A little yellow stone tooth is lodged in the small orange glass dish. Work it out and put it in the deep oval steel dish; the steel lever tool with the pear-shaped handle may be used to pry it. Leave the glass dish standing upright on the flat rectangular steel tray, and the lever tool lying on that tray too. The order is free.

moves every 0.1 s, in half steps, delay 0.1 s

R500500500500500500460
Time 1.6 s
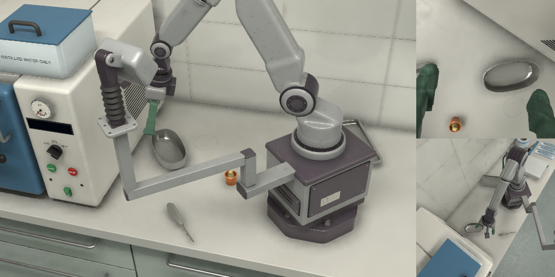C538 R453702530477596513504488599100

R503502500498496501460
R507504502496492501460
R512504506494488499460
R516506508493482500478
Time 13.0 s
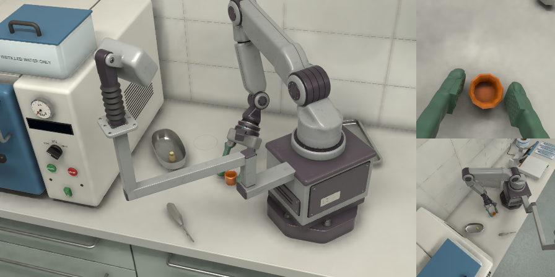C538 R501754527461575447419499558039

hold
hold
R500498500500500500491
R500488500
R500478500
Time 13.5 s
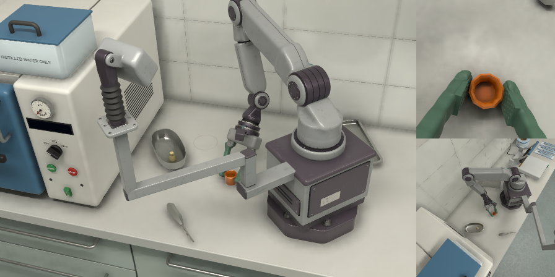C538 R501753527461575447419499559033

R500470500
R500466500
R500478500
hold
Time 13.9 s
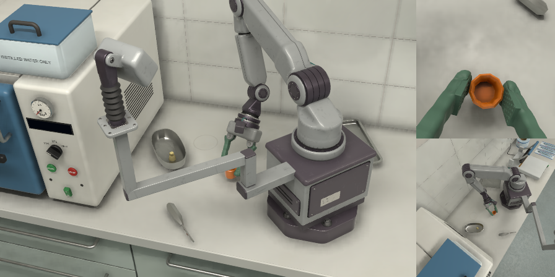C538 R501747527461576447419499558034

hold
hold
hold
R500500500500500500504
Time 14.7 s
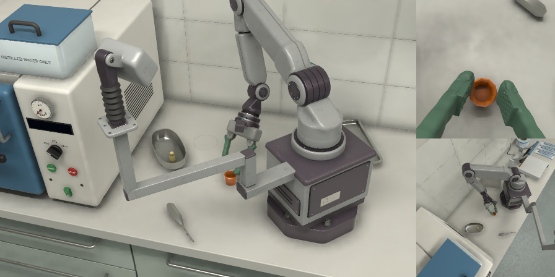C538 R501747527461575447419499558028

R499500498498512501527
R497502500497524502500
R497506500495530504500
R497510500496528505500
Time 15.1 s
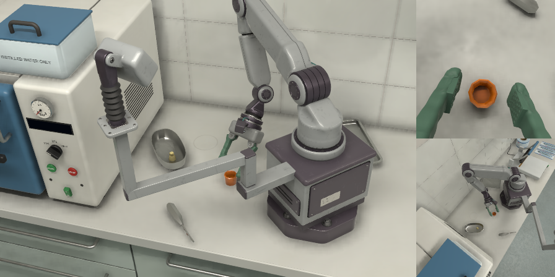C538 R500747527454574451426500568055

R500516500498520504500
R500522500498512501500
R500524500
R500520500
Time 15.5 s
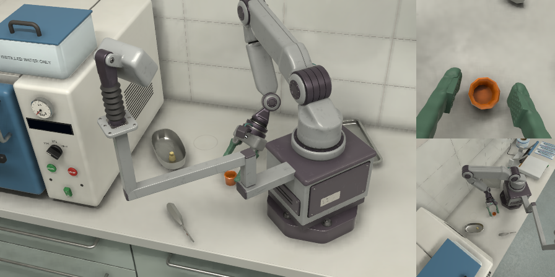C538 R500751527447572456436500577055

R500512500
R498508501
hold
hold
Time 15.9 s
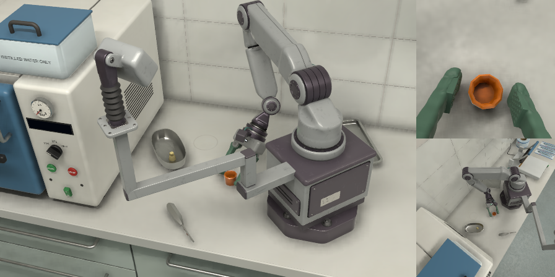C538 R500754527447572456436499577055

hold
R502500499500500500473
hold
hold
hold
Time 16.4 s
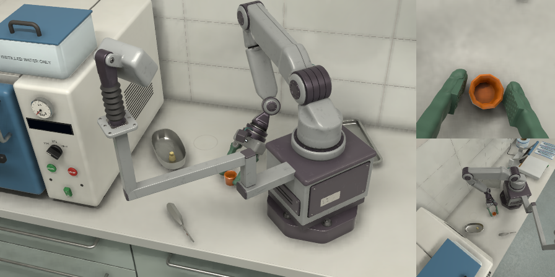C538 R500754527447572456436499577035

hold
R500500500500500500491
R500494500
R500482500
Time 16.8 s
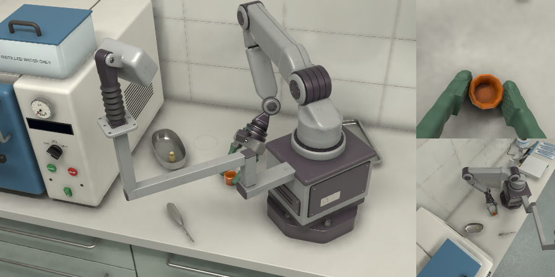C538 R500754527447572456436499577033

R500472500
R500466500
R500472500
R500486500
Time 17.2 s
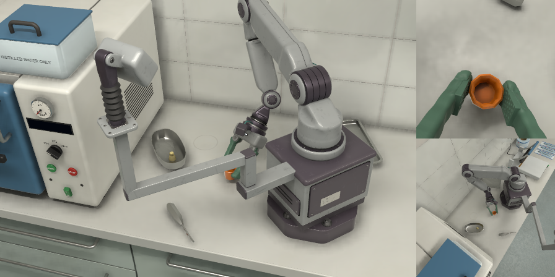C538 R500747527447572456436499577033

hold
hold
R510500503500490500500
R522500506500478500500
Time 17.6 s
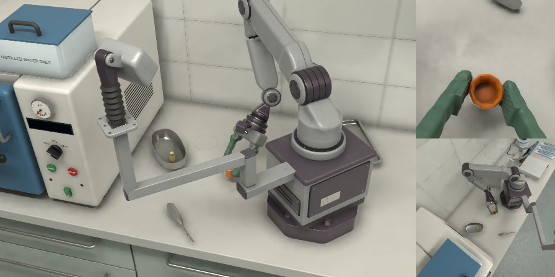C538 R500747527447572456436500577033

R533498510500470500500
R538498511502466499500
R543500510503464498500
R546500511503462498500
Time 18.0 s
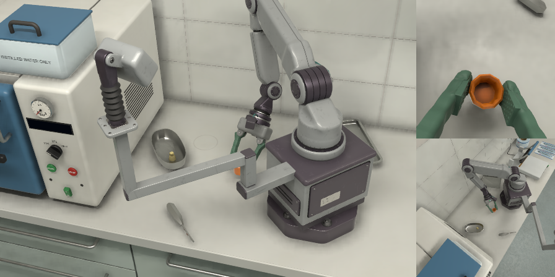C538 R508746529459573445419499559033

R547500512503462498500
R546502511502462496500
R546500511502462496500
R547500512503462498500
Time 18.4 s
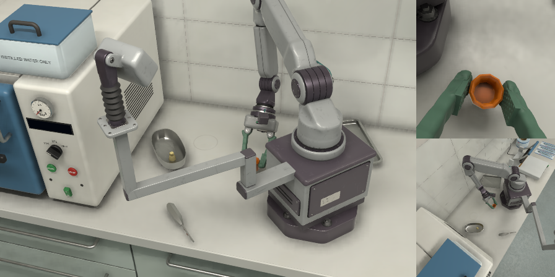C538 R518746531477574437406500535033

R550500513503462498500
R551500514502462496500
R551498514502462496500
R551498514502460496500
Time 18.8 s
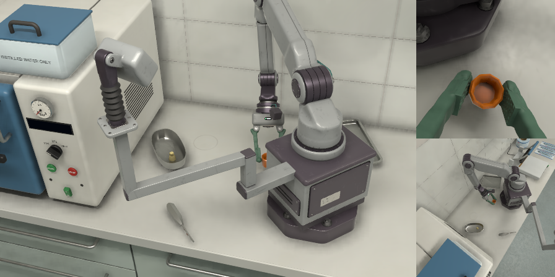C538 R529746535497576435400502507033

R552500516502460496500
R550500517502462496500
R550498517502462496500
R552498519501462494500
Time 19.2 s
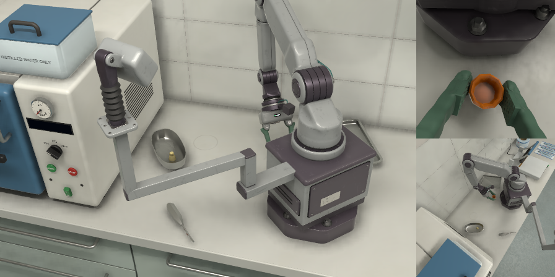C538 R539746538514577438402504482033

R552498519501462494500
R552498519501460494500
R550498517499460496500
R552496516499462496500
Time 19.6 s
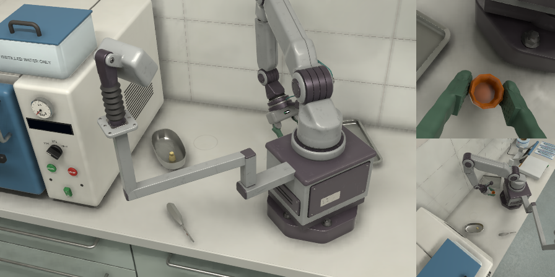C538 R552746543536577447412508452033

R552494516499462496500
R551494514499460498500
R548496511498462497500
R547498509496462498500
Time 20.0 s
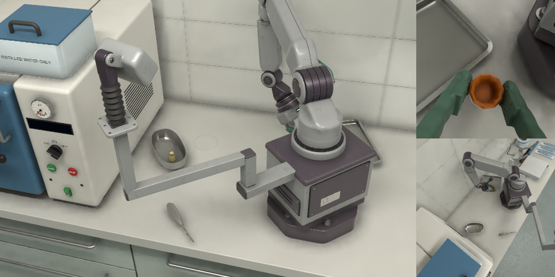C538 R563745547551576459430509430033

R546498505493462498500
R544500502493462498500
R543504500492462496500
R539508498492462496500
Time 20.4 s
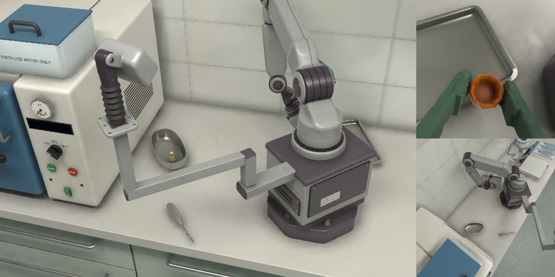C538 R572745548561574470449507414033

R532514499493464498500
R526520501493468500500
R516522501496476501500
R508520501497484502500
